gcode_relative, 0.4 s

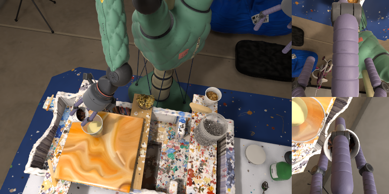R 270 -637 396, -15 -67 -73, 45 -70 55, 48. L 492 -59 641, 0 0 -100, 0 -100 0, 102. Camera 618 -604 1075, -36 26 -89, 57 82 1

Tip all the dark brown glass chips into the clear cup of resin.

T1 G91 G1 X-4.4 Y-10.4 Z-3.4 A-5.0 B3.7 C-1.6 S45.6
T2 G91 G1 X0.4 Y-0.2 Z-0.1
